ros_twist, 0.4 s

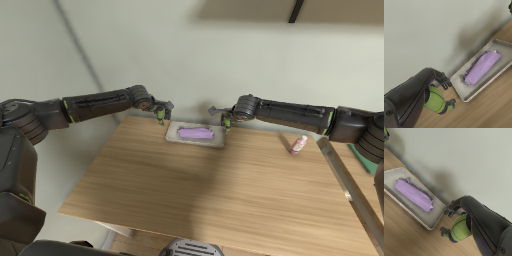R 584 -68 953, -1 1 -100, 99 16 0, 31, tips 15 24 124, 23 70 125, 6 70 125, -10 40 66, -21 39 60. L 586 220 954, -1 -1 -100, -99 16 1, 31, tips 15 -24 124, 24 -70 125, 6 -69 125, -10 -40 66, -21 -39 60. Base. Camera 105 13 1431, 68 10 -72, 15 -99 0

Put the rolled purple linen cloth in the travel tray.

right_twist: {linear: {x: -0.003, y: -0.001, z: 0.002}, angular: {x: 0.00, y: 0.00, z: 0.00}}
right_gripper: {position: 0.031}
right_thumb: {thumb_x: 0.000, thumb_y: 0.000, thumb_z: 0.000}
right_index: {index_x: 0.000, index_y: 0.000, index_z: 0.000}
right_middle: {middle_x: 0.000, middle_y: 0.000, middle_z: 0.000}
right_ring: {ring_x: 0.000, ring_y: 0.000, ring_z: 0.000}
right_little: {little_x: 0.000, little_y: 0.000, little_z: 0.000}
left_twist: {linear: {x: -0.003, y: -0.001, z: 0.000}, angular: {x: 0.00, y: 0.00, z: 0.00}}
left_gripper: {position: 0.031}
left_thumb: {thumb_x: 0.000, thumb_y: 0.000, thumb_z: 0.000}
left_index: {index_x: 0.000, index_y: 0.000, index_z: 0.000}
left_middle: {middle_x: 0.000, middle_y: 0.000, middle_z: 0.000}
left_ring: {ring_x: 0.000, ring_y: 0.000, ring_z: 0.000}
left_little: {little_x: 0.000, little_y: 0.000, little_z: 0.000}
cmd_vel: {linear: {x: 0.000, y: 0.000}, angular: {z: 0.000}}
